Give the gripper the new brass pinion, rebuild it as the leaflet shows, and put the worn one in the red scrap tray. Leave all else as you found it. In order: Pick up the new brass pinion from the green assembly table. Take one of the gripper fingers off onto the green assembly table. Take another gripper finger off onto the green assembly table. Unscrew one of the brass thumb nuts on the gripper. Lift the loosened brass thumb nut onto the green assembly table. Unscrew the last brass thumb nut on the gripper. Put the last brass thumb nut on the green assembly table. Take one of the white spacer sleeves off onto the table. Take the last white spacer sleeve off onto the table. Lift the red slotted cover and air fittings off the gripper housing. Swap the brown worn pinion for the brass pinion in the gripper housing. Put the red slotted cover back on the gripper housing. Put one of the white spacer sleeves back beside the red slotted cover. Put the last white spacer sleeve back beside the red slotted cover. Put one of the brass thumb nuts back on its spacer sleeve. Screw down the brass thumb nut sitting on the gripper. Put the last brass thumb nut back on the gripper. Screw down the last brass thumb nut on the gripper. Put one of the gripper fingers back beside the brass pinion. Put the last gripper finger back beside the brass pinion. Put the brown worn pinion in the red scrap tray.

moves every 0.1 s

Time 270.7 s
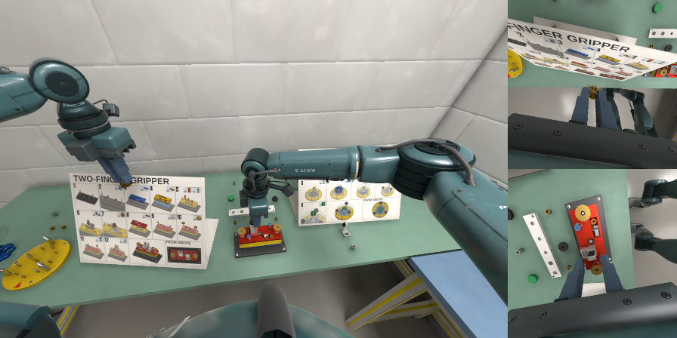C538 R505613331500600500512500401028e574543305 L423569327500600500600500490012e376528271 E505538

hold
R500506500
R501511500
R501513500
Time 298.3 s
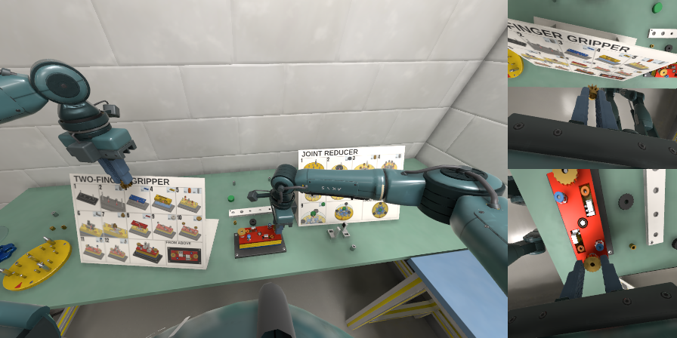C538 R523626333499600500491500600026e588553300 L423569327500600500600500490012e376528271 E505538

hold
R500500500500487500500
R500500500500464500500
R500500500500446500500
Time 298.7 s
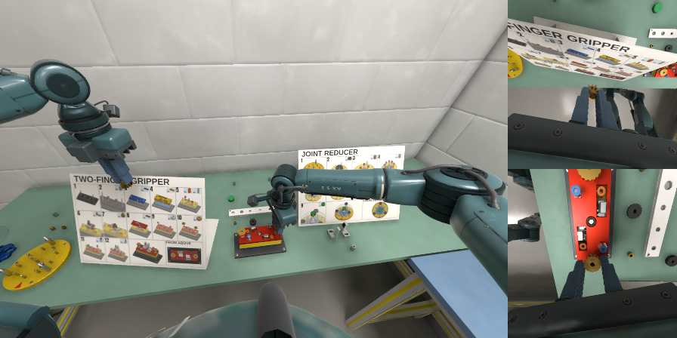C538 R523626333499600500459500591026e588553301 L423569327500600500600500490012e376528271 E505538

R500500500500439500500
R500500500500438500500
R500500500501439500500e500492501
R500500500501439500500
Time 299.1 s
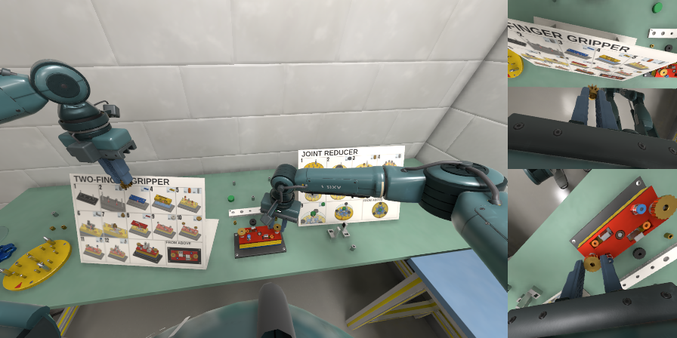C538 R523626333500600500403500525026e587551301 L423569327500600500600500490012e376528271 E505538

R500500500500439500500
R500500500500439500500
R500500500500439500500
R500500500500438500500
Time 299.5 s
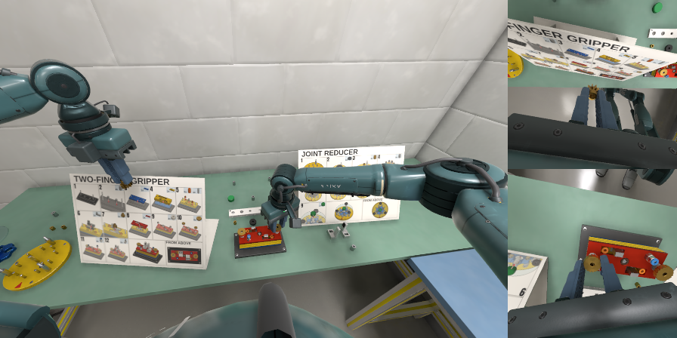C538 R523626333500600500419500442026e587549301 L423569327500600500600500490012e376528271 E505538

R500500500500439501500
R500500500500438501500
R500500500500439500500
R500500500500439500500
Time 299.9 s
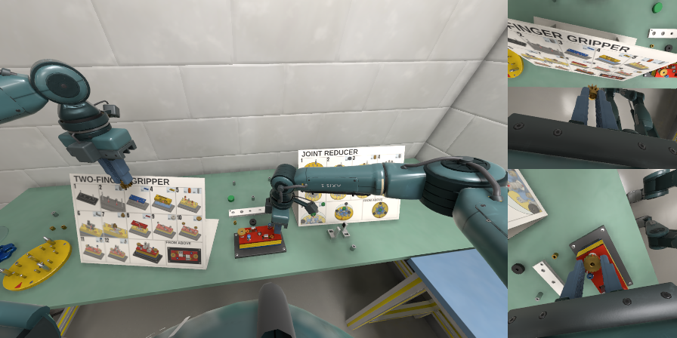C538 R523626333500600500494500400026e587549301 L423569327500600500600500490012e376528271 E505538

R500500500500439500500e499494501
R500500500500439500500
R500500500500439500500
R500500500500439500500
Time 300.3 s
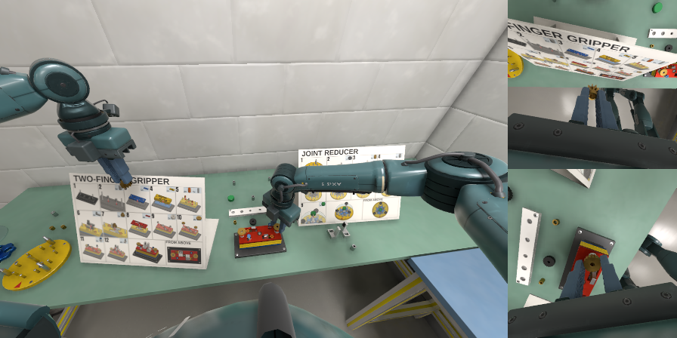C538 R523626333500600500573500432026e586547302 L423569327500600500600500490012e376528271 E505538

R500500500500439500500
R500500500500439500500
R500501499500439500500
R500500499500439500500
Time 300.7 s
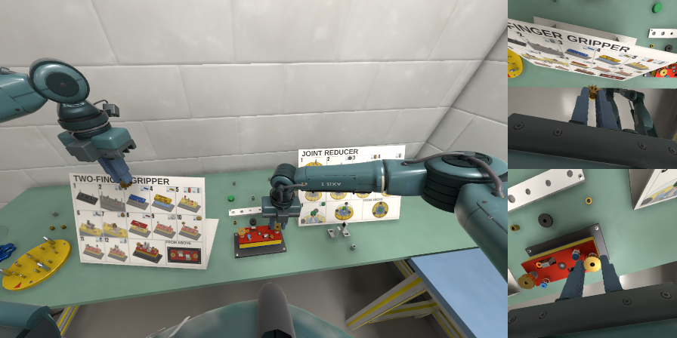C538 R523626333500600501599500514026e586547302 L423569327500600500600500490012e376528271 E505538

R500500499500439500500
R500500499500452500500
R500500499500475500500
hold
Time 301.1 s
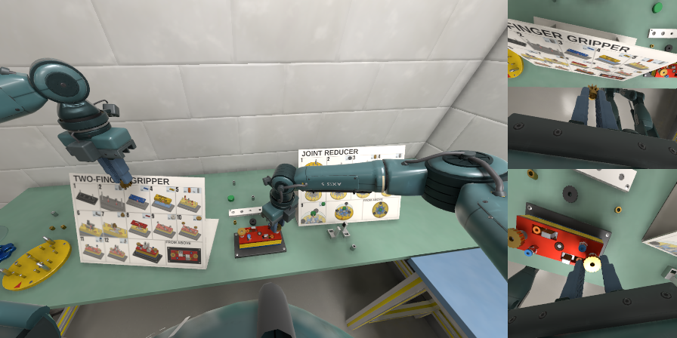C538 R523626333500600501577500563026e586546302 L423569327500600500600500490012e376528271 E505538

hold
R500500499499500500510
R500500499499500500507
R500500500
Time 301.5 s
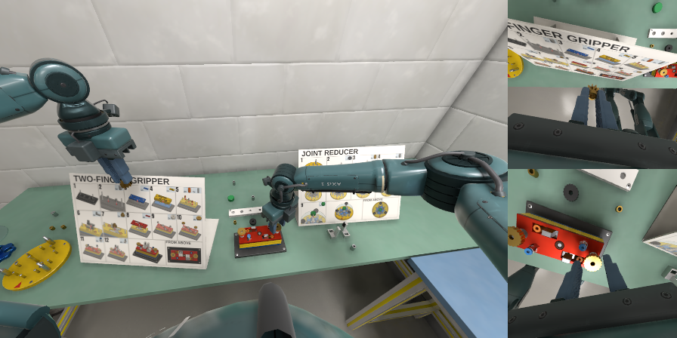C538 R523626333500600500577500564033e586546302 L423569327500600500600500490012e376528271 E505538

hold
R500500501500505500500e500497500
R500500501500525500500e500497500
R500500500500547500500
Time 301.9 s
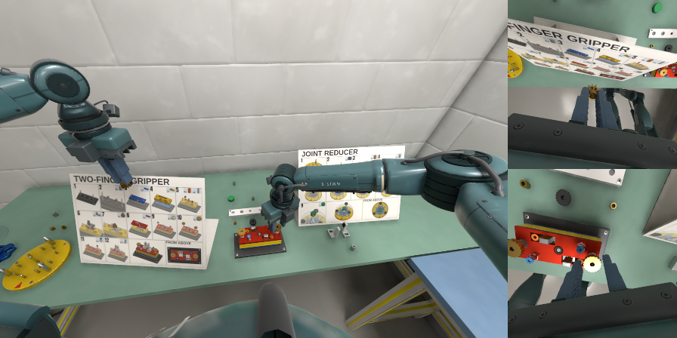C538 R523626333500600500590500544033e586546302 L423569327500600500600500490012e376528271 E505538

R500500500500558500500
R500500500500561500500
R500500500500561500500
R500501500500561500500
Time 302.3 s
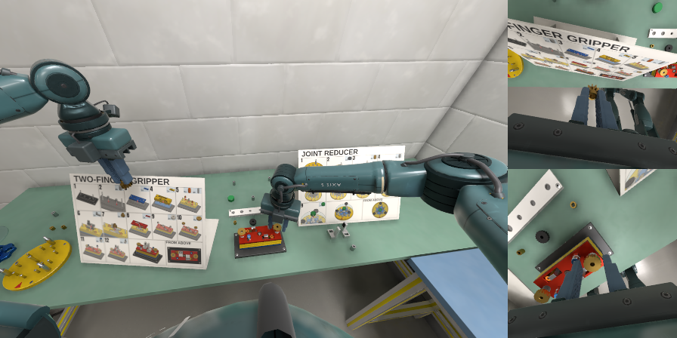C538 R523626333500600500595500469033e587547302 L423569327500600500600500490012e376528271 E505538

R500500500500561500500e500500500
R500500500500561500500
R500499500500562500500
R500500500500562500500
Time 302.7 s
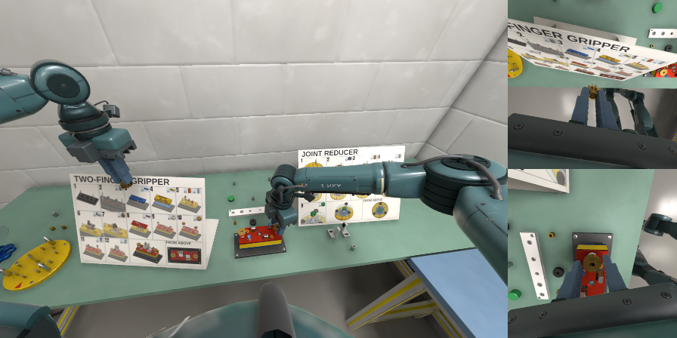C538 R523626333500600500526500403033e587548302 L423569327500600500600500490012e376528271 E505538

R500500500500562500500
R500501500500561500500e500500500
R500501500500562500500
R500500500500561500500
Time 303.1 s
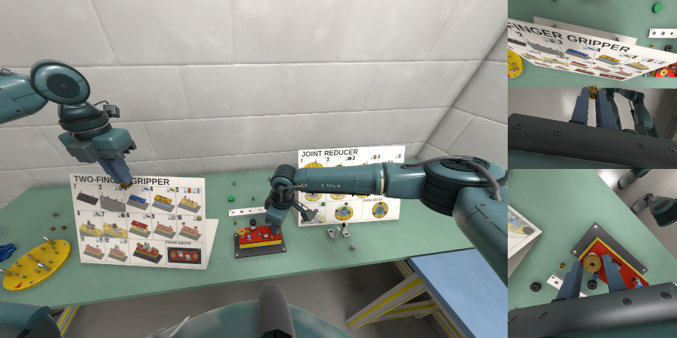C538 R523626333500600500441500419033e587549302 L423569327500600500600500490012e376528271 E505538

R501500500500561500500
R500500500500561500500
R500500500500561500500
R500500500500562500500e500501500
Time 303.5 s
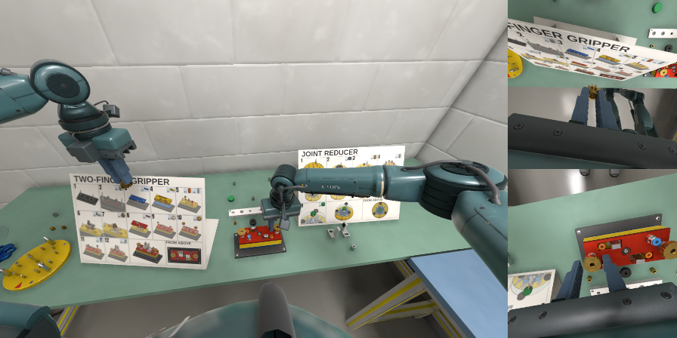C538 R523626333500600500400500494033e587550301 L423569327500600500600500491012e376528271 E505538

R500500500500562500500
R500500500500562500500
R500500500499561500500
R500500500499561500500
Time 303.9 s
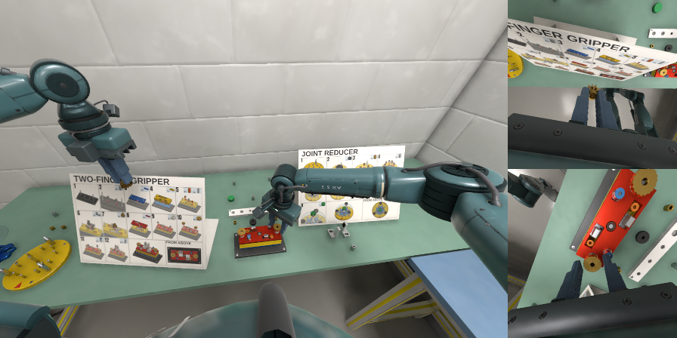C538 R523626333500600500432500573033e588551301 L423569327500600500600500490012e376528271 E505538

R500500500500561500500
R500500500500557500467e500500500
R500500500500536500500
R500500500500514500500
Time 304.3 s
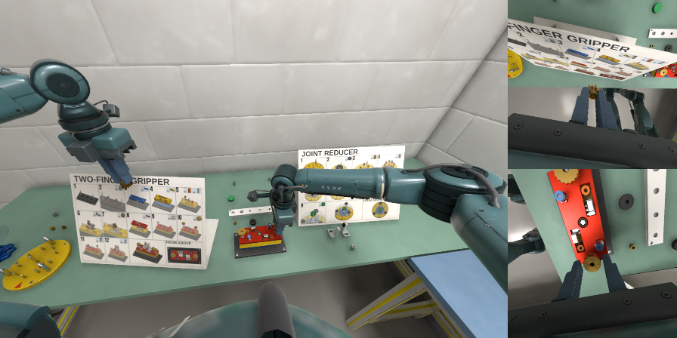C538 R523626333500600500491500600033e588552301 L423569327500600500600500490012e376528271 E505538

hold
hold
hold
hold
hold
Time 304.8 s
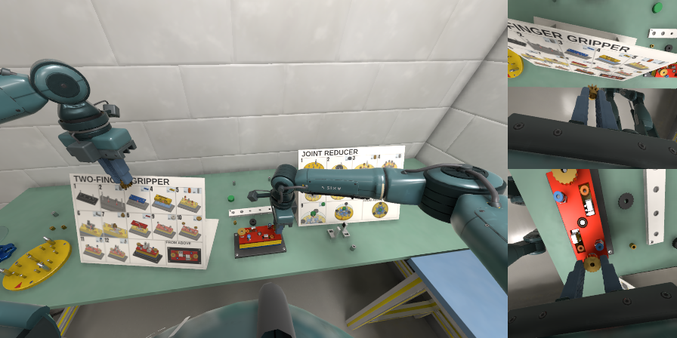C538 R523626333500600500491500600026e588552301 L423569327500600500600500490012e376528271 E505538

R500500500500496500500
R500500500500476500500
R500500500500453500500
R500500500500441500500
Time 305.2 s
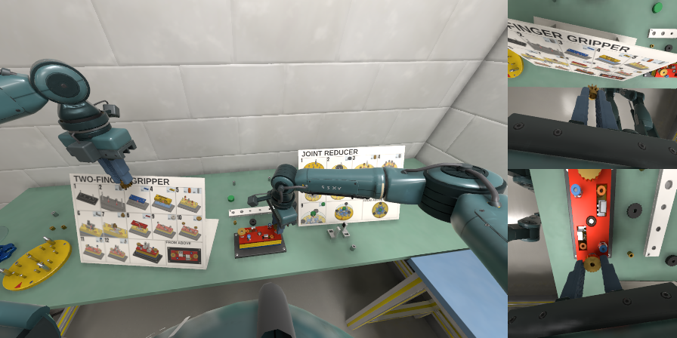C538 R523626333500600500469500595026e588552301 L423569327500600500600500490012e376528271 E505538

R500500500500439500500
R500499500500439500500
R500499500501438500500
R500499500501438500500
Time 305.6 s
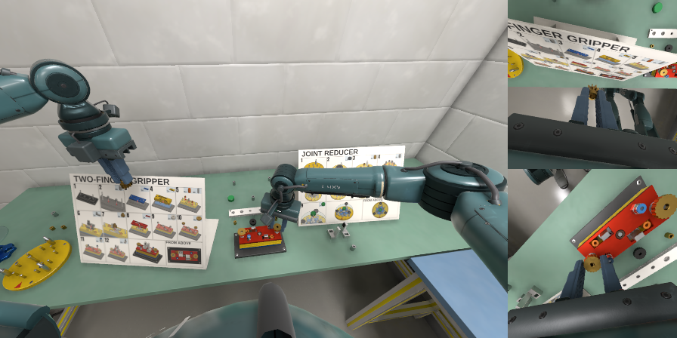C538 R523626333500600500407500536026e587551301 L423569327500600500600500490012e376528271 E505538

R500499500500439500500
R500499500500439500500
R500499500500439500500e499494501
R500499500500439500500
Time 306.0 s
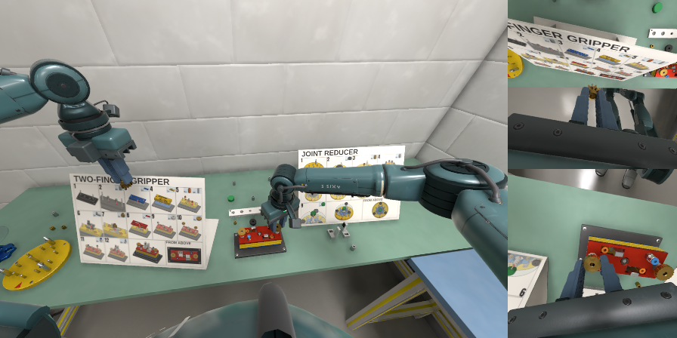C538 R523626333500600500418500442026e587549301 L423569327500600500600500490012e376528271 E505538

R500499500500438500500
R500499500500439500500
R500499500500439500500
R500499500500439500500
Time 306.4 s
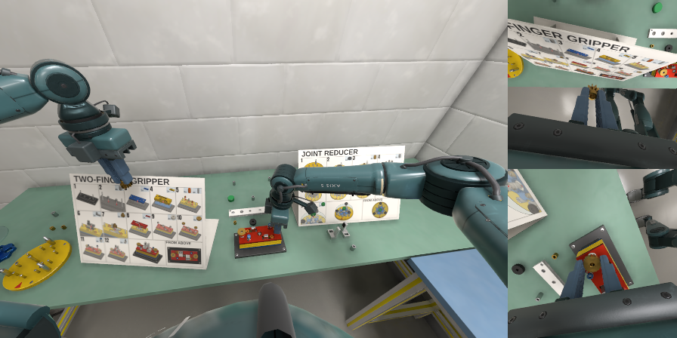C538 R523626333500600500494500400026e587548302 L423569327500600500600500490012e376528271 E505538

R500499500500439500500
R500499500500438500500
R500499500500439500500
R500499500500439500500e499495501
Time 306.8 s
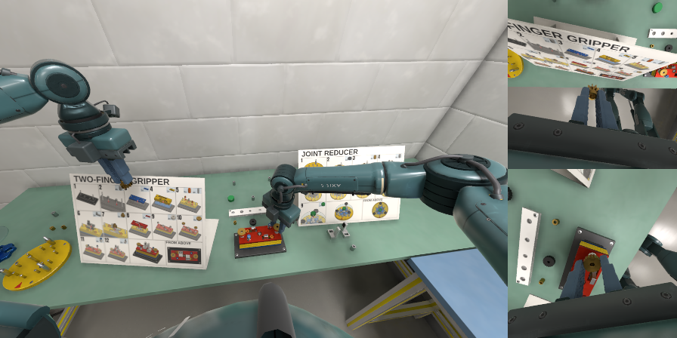C538 R523626333500600500565500424026e587548302 L423569327500600500600500490012e376528271 E505538

R500499500500439500500
R500498500500439500500
R500499500500439500500
R500500500500439500500
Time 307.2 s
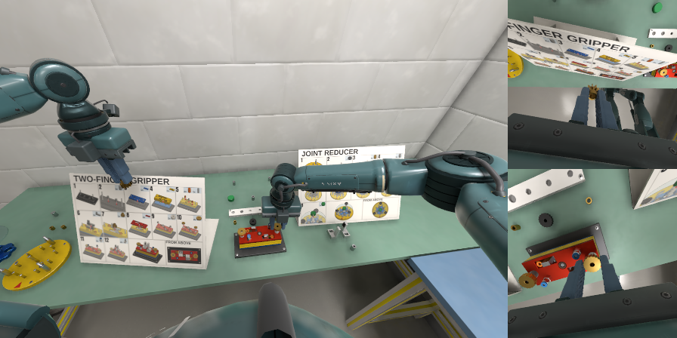C538 R523625333500600500599500513026e586546302 L423569327500600500600500490012e376528271 E505538

R500500500500443500500
R500498500500463500500
R500496500
hold
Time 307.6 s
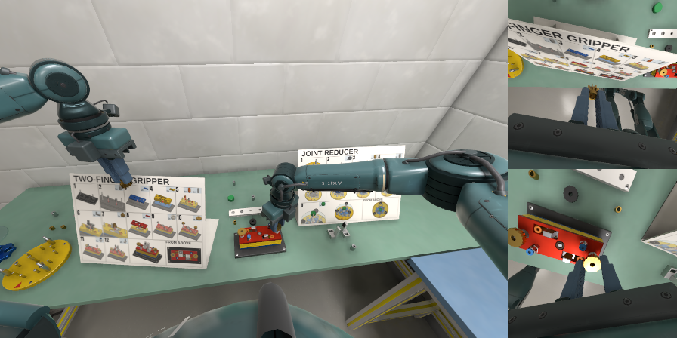C538 R523625333500600500578500563026e587546302 L423569327500600500600500490012e376528271 E505538

R501499500500500500500
hold
R500500500
R500499500
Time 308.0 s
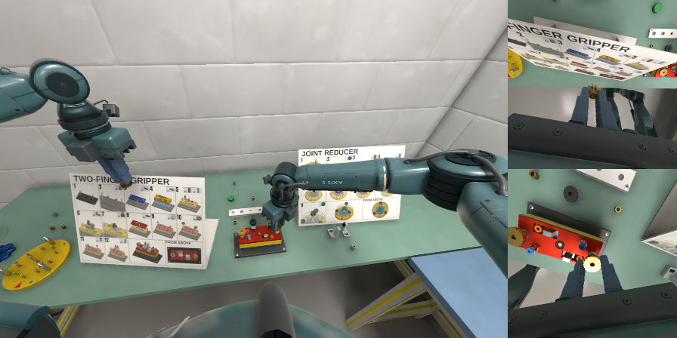C538 R523624333500600500578500563026e587546302 L423569327500600500600500490012e376528271 E505538

R500493500
R501486500500502500500
R508487498500511500500
R518492495500522500500e516490494
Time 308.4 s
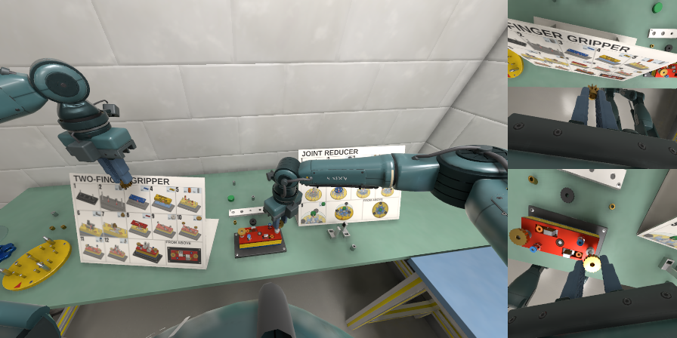C538 R525620333500600501584500555026e589543301 L423569327500600500600500490012e376528271 E505538

R530496493500536500500
R538498491499547500500
R543500490499553500500
R546500490499557500500
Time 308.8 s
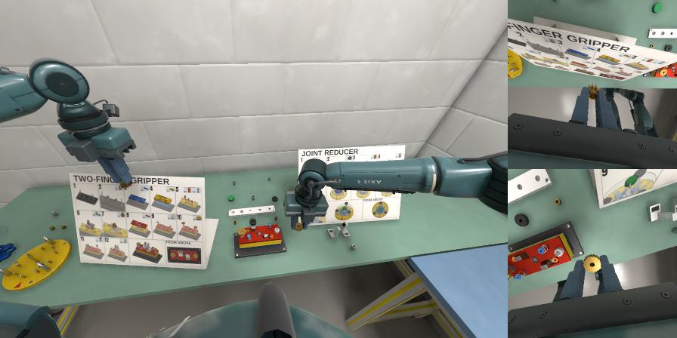C538 R541619329500600500599500489026e601541295 L423569327500600500600500490012e376528271 E505538

R546500489500558500500
R546500489500558500500
R545500489499557499500e532498471
R545503490499556499500e528498471
